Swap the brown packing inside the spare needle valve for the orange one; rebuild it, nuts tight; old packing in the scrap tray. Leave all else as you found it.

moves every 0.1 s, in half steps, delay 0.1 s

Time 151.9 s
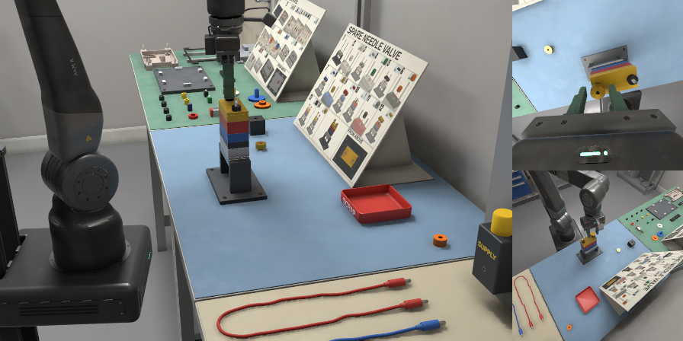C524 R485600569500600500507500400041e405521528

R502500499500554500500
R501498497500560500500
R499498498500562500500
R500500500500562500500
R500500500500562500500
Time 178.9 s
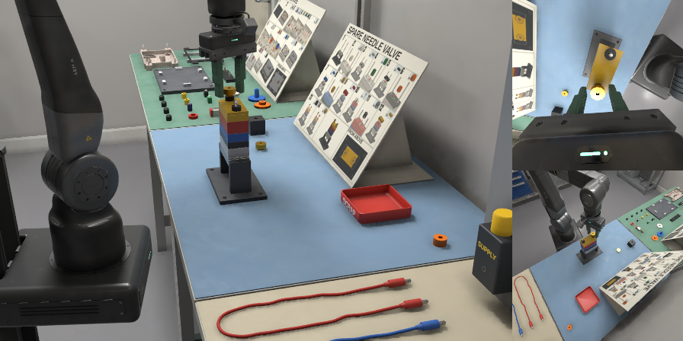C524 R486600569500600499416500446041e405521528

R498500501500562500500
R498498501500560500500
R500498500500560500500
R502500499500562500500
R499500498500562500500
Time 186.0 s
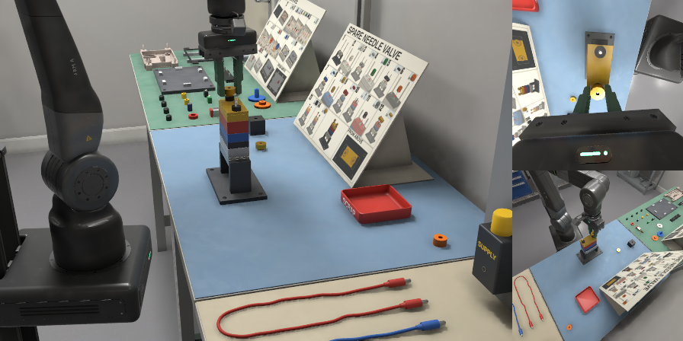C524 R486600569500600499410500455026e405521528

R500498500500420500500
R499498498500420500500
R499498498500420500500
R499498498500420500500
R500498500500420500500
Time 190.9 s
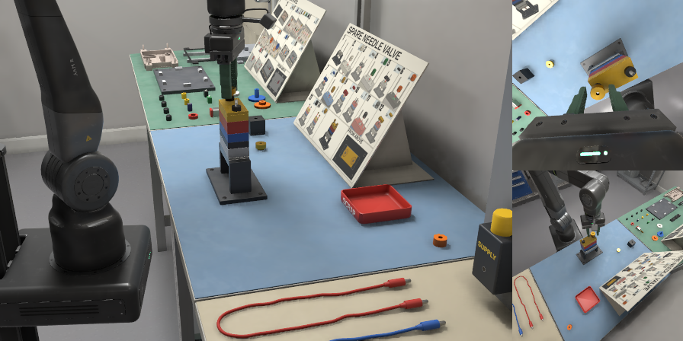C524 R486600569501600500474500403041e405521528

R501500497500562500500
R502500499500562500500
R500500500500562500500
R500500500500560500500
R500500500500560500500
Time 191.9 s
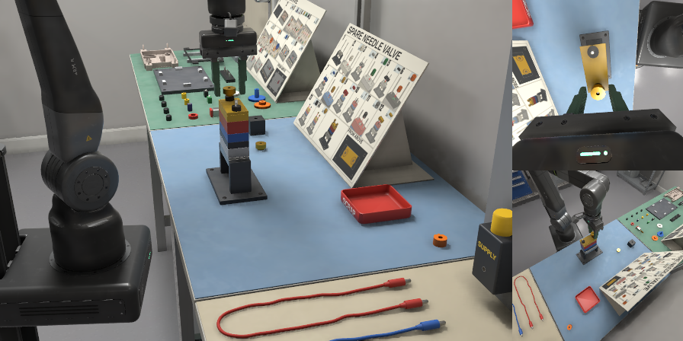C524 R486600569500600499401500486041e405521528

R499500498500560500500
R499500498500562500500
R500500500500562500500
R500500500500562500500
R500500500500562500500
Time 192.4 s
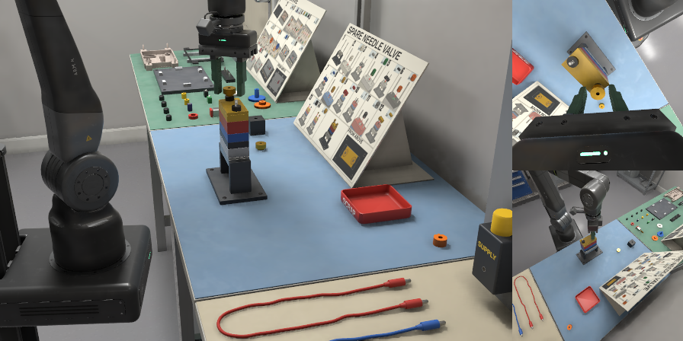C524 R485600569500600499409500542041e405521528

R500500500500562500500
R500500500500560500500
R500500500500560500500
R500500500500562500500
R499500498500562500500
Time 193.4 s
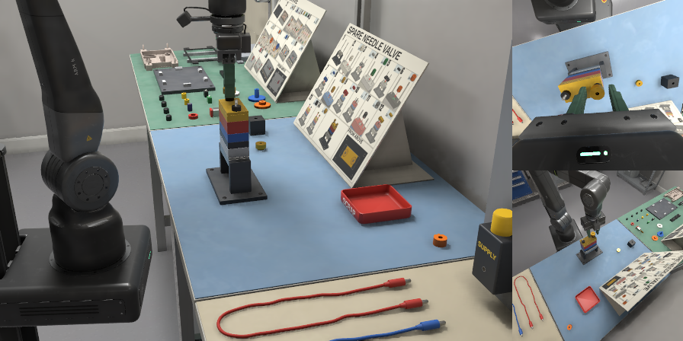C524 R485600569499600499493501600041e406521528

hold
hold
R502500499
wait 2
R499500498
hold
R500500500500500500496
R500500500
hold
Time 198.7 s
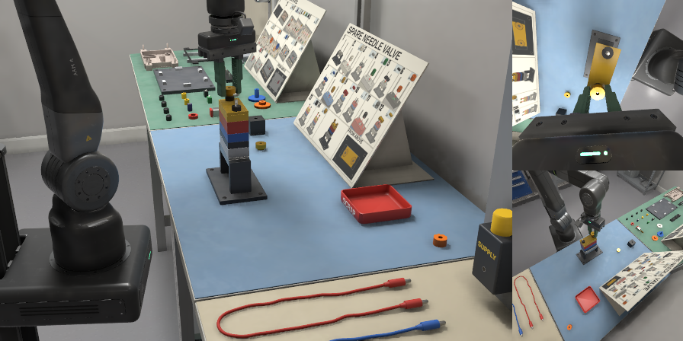C524 R486600569501600500420501440026e405521527

R499498498498422501500
R500498500500420500500
R500498500500420500500
R499498498500420500500
R499498498500430500500
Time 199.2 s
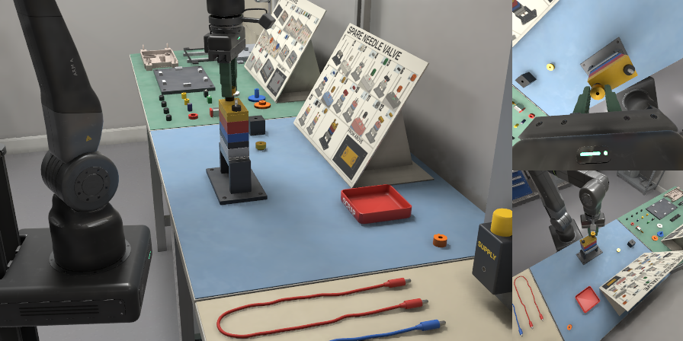C524 R486600569501600500482500402026e405521527

R499498498500460500500
hold
hold
R499500498500500500500
hold
R499498498
R499500498
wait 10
R500500500
hold
hold
hold
hold
hold
R500500500500500500515
hold
hold
hold
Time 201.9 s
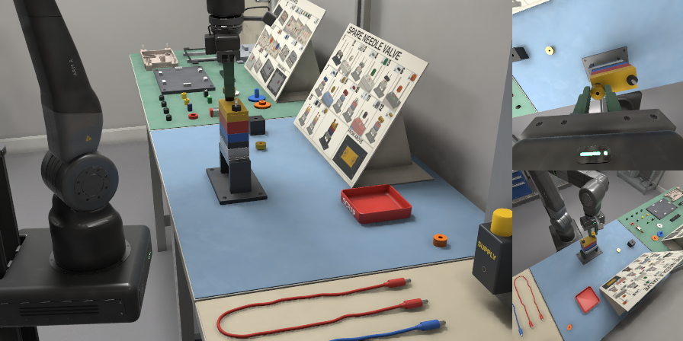C524 R486600569501600500507500400026e405521527

hold
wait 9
R499498498500500500496
hold
R500500500
hold
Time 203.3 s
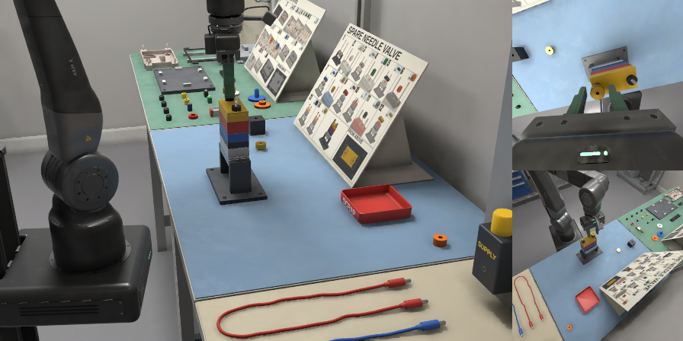C524 R485600569501600500507500400041e405521527

R500500500500500500496
hold
R499500498500500500496
hold
R500500500500500500496
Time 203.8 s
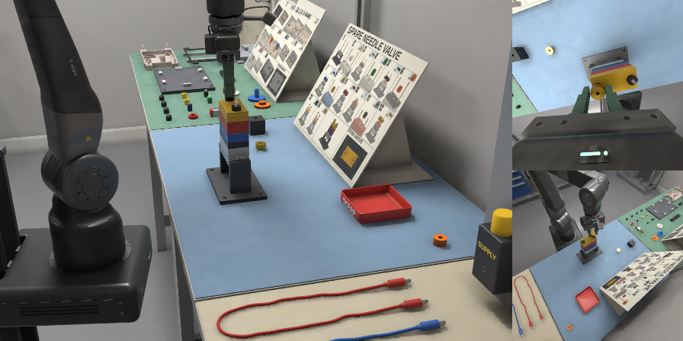C524 R485600569501600500507500400029e405521527

hold
R500500500500500500496
hold
R500500500500500500496
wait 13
R500500500500500500515
hold
hold
hold
hold
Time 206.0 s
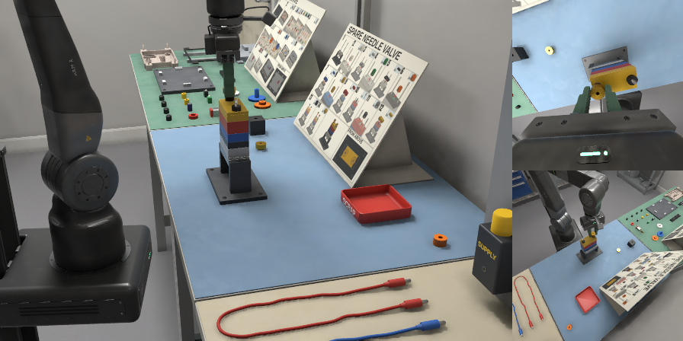C524 R485600569501600500507500400037e405521527

hold
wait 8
R500500500500514500500
R499500498500538500500
R499500498500556500500
R500498500500562500500
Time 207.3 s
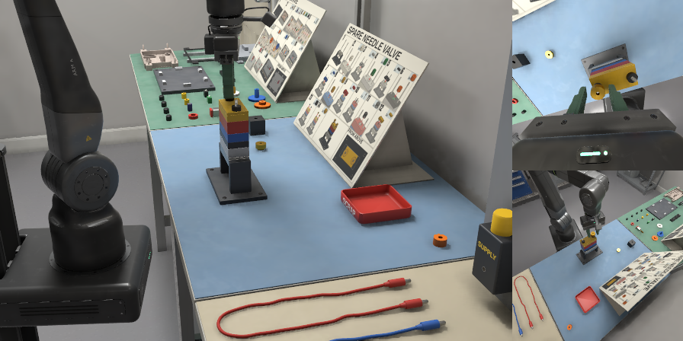C524 R485600569501600500494500400041e405521527

R500500500503562501500
R500500500503562501500
R499500498500562500500
R500500500500560500500
R500500500500560500500
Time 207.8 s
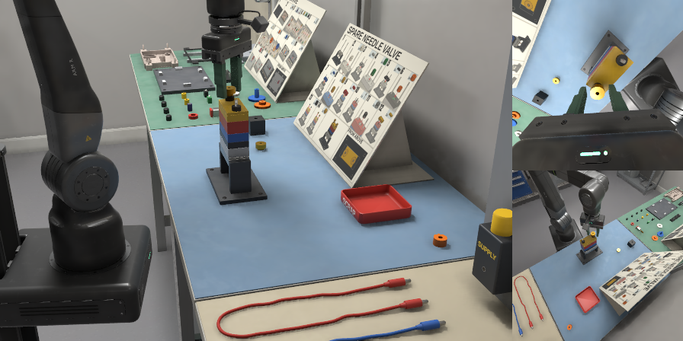C524 R485600569501600500440501420041e405521527

R502498499500562500500
R502500499501562502500
R499500498501562502500
R500500500500562500500
R500498500502560499500
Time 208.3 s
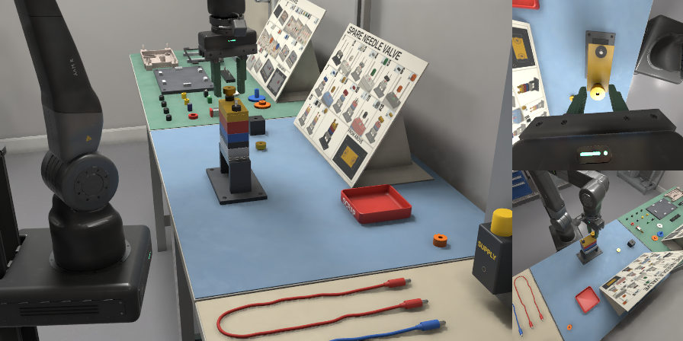C524 R486600569500600500406500466041e405521528

R500500500502560499500
R499500498500562500500
R500500500501562502500
R500500500501562502500
R500500500500562500500
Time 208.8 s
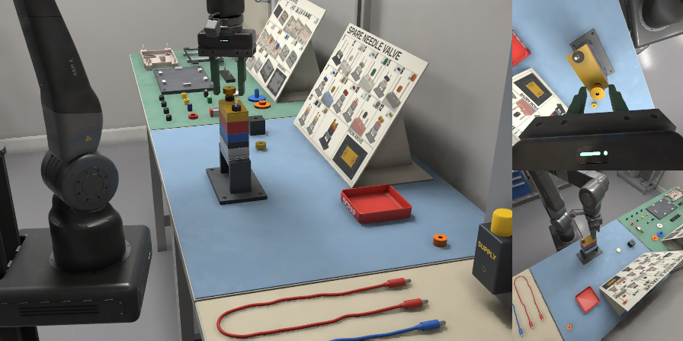C524 R485600569501600501403501523041e405521527

R500500500500560500500
R500500500502560499500
R499500498502562499500
R497498499501562502500
R500498500501562502500
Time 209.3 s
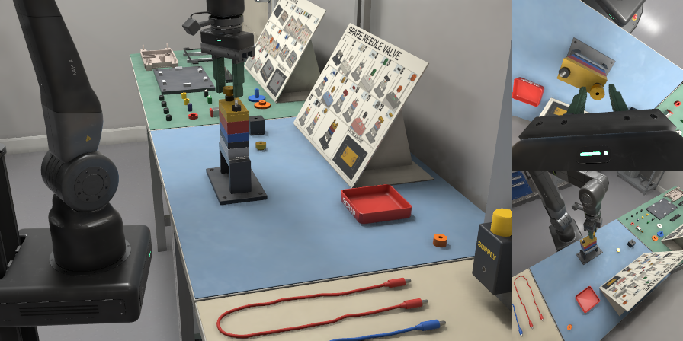C524 R485600569501600501432500573041e404521527

R500500500500562500500
R499500498500560500500
R499500498502560499500
R500500500502548499500
R500500500500524500500
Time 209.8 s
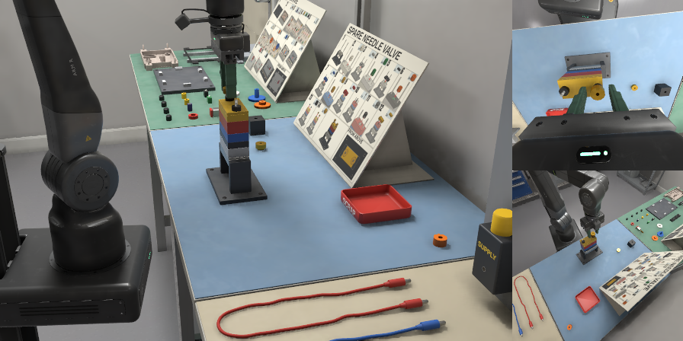C524 R485600569501600501483499598041e404521527

hold
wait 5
R500500500500500500496
hold
hold
hold
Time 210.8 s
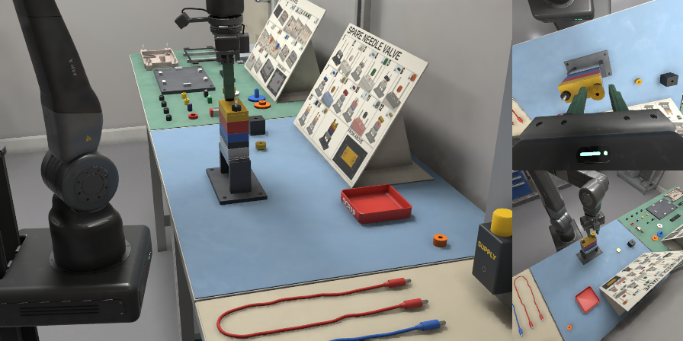C524 R485600569501600501493499600041e404521527

hold
R499500498501500502496
hold
R500498500500500500496
hold
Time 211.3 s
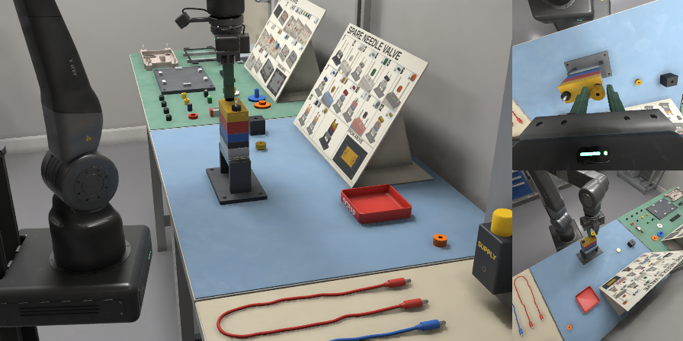C524 R485600569501600501493499600029e405521527

R500500500500500500496
hold
R500500500500500500496
hold
R500500500500500500496
hold
hold
hold
hold
R500500500500500500505
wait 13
R500500500500492500500
R500500500500480500500
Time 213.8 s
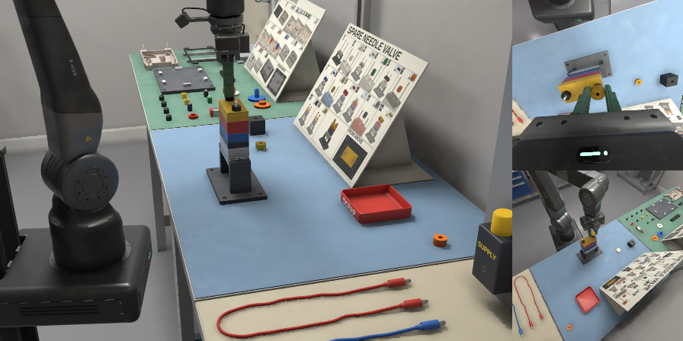C524 R485600569501600501492499600026e405521527

R500500500500472500500
R500500500500470500500
R500500500500470500500
R500500500500468500500
R500500500500468500500
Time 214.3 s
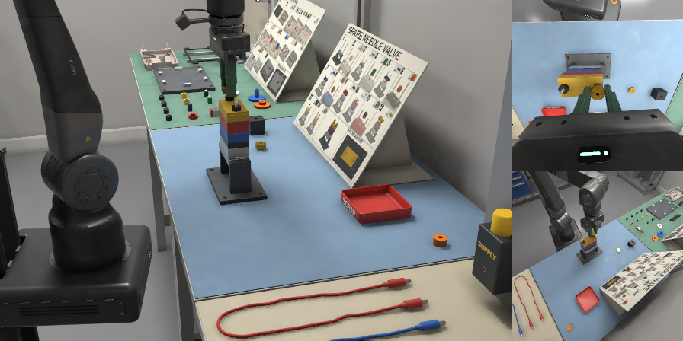C524 R485600569501600501467499594026e405521527

R500500500499470498500
R500500500499470498500
R500500500500470500500
R500500500500470500500
R500500500500468500500
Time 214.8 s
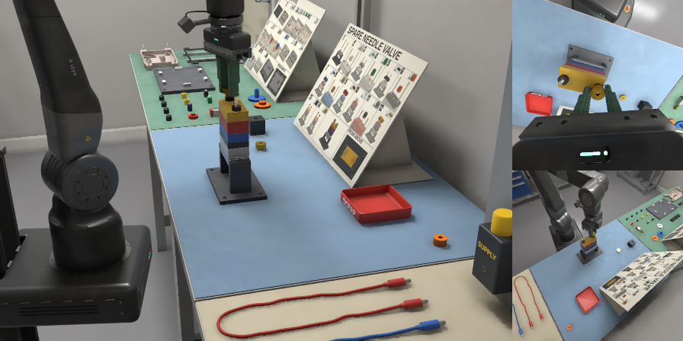C524 R485600569501600501441500581026e404521527

R500500500500468500500
R500500500500470500500
R500500500500470500500
R500500500499470498500
R500500500499470498500
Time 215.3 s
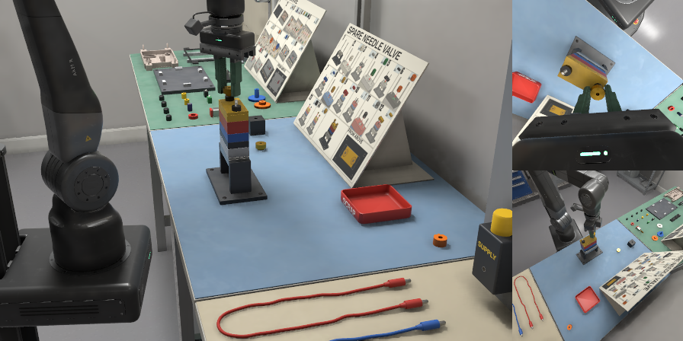C524 R485600569501600501420500560026e404521527

R500500500498470501500
R500500500498476501500
R500500500500488500500
hold
hold
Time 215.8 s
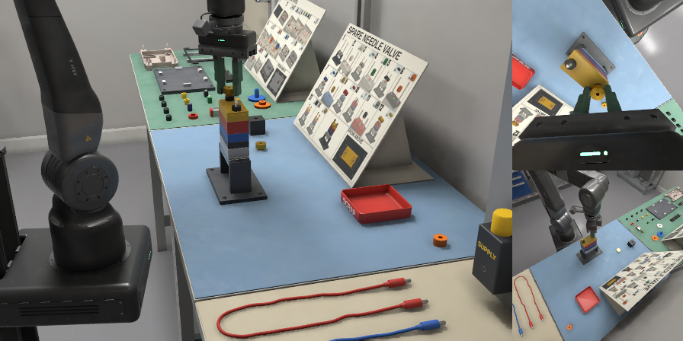C524 R485600569500600501410500544026e405521528

R500500500500494500500
R500500500499468498500
R500500500499442498500
R500500500499430498500
R502500499499426498500
R502500499499426498500
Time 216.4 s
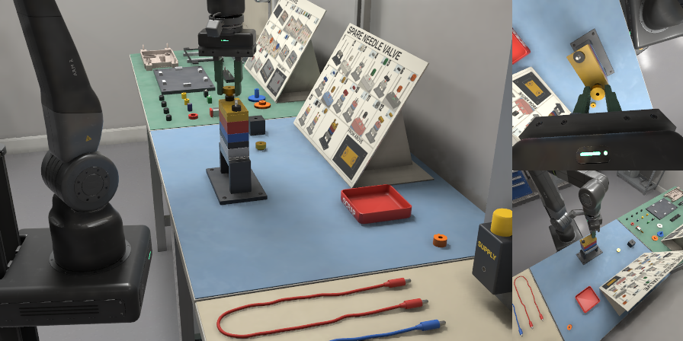C524 R485600569501600501400500509026e405521527

R502500499499426498500
R500500500499426498500
R500500500499426498500
R500500500499426498500
R501500502499426498500
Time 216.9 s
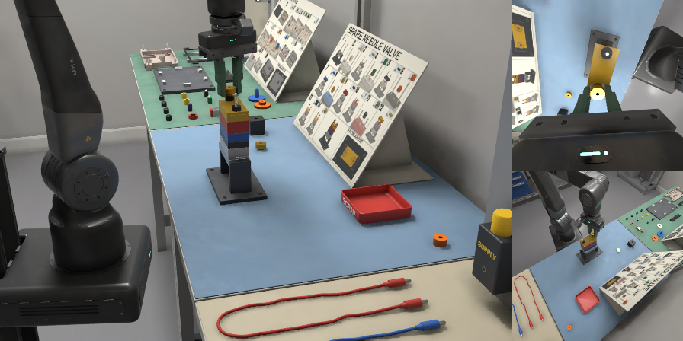C524 R486600569500600501418501443026e405521528

R501500502499426498500
R500500500500426500500
R500500500500426500500
R500500500499426498500
R500500500499430498500
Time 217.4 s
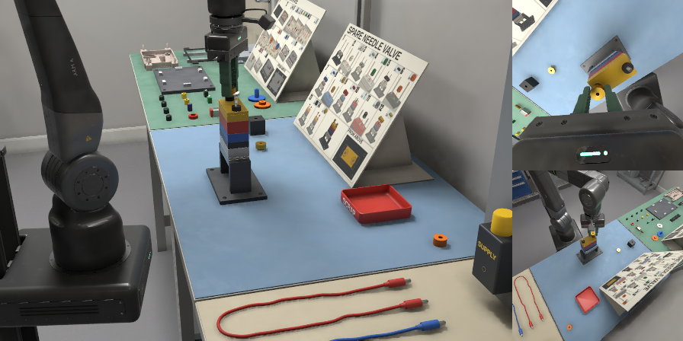C524 R486600569501600500474501403026e405521528

R500500500500456500500
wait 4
R500498500
hold
R500500500
hold
hold
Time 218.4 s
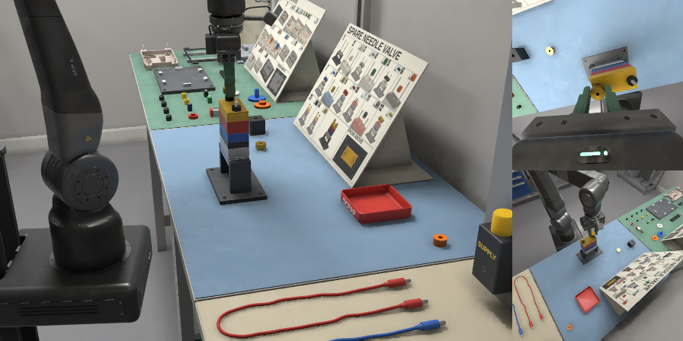C524 R486600569501600501507500400026e405521528

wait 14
R500500500500500500515
hold
hold
hold
hold
hold
hold
hold
hold
hold
hold
hold
hold
hold
R500500500500506500500
R499500498500528500500
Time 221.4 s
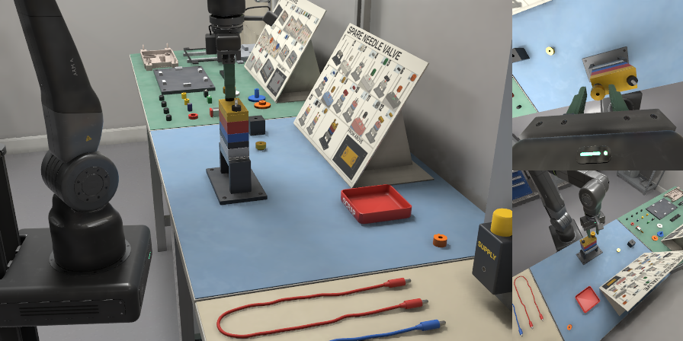C524 R486600569501600501507500400041e405521528

R499500498500550500500
R499498498500560500500
R500500500502562499500
R500500500503562501500
R498500501501562502500
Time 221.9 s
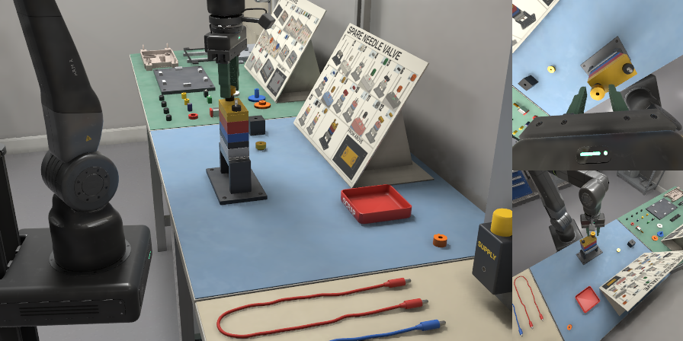C524 R486600569501600501464501407041e405521527

R500500500500562500500
R500500500500560500500
R499498498500560500500
R499500498501562502500
R500500500501562502500
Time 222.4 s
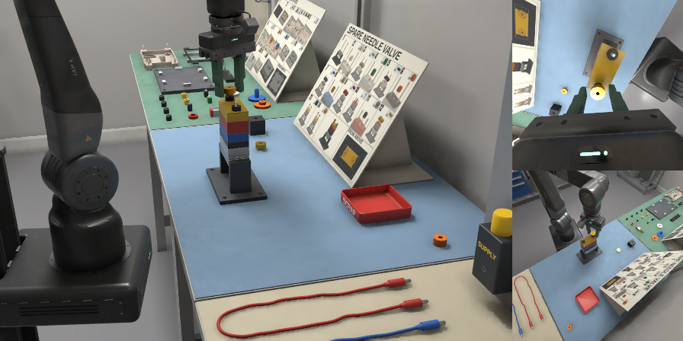C524 R486599569501600500419501441041e405521527

R500500500500562500500
R500500500502562499500
R499500498502562499500
R499500498500560500500
R500500500501560502500
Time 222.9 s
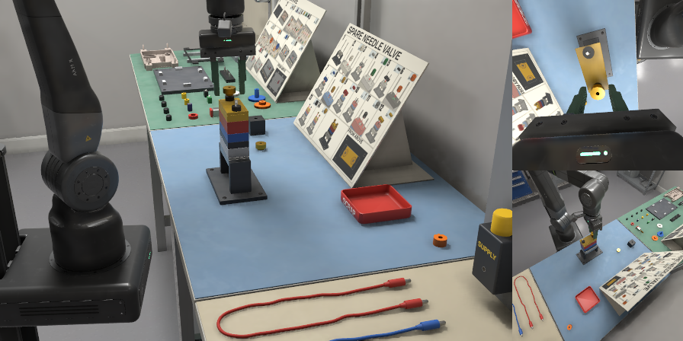C524 R486600569501600501400501496041e404521527

R500500500501562502500
R500500500500562500500
R500498500500562500500
R499498498500562500500
R499500498502560499500
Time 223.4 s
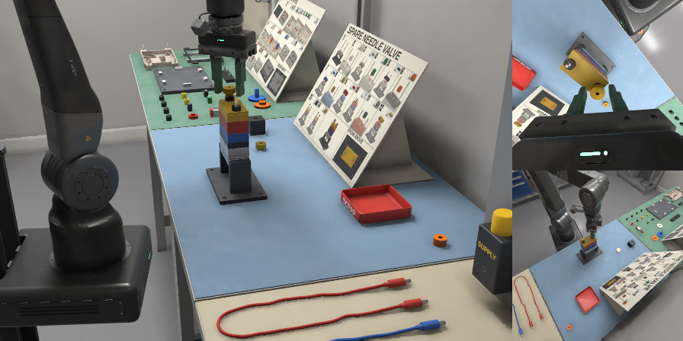C524 R485600569501600500414501552041e405521527

R500500500502560499500
R500500500501562502500
R500500500501562502500
R500500500500562500500
R500500500502562499500
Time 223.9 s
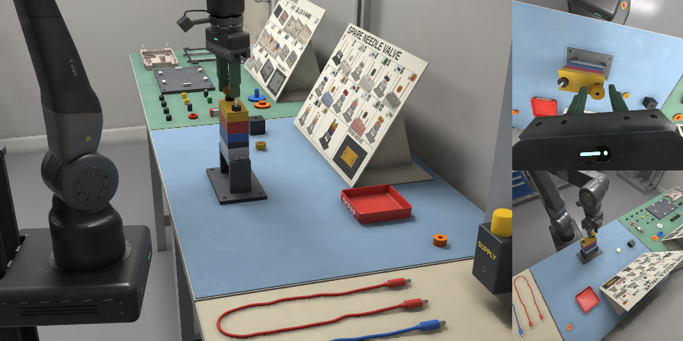C524 R485600569501600500457500590041e405521527

R502500499502554499500
R501500497501532502500
hold
R500500500500502500500
hold
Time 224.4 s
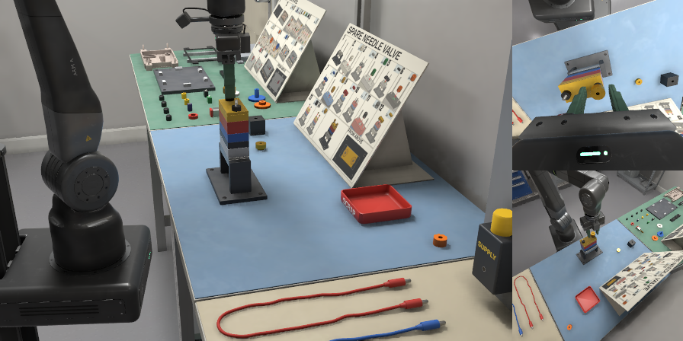C524 R486600569501600501493499600041e405521528

hold
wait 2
R499498498500500500496
hold
R500500500
R500500500500500500496
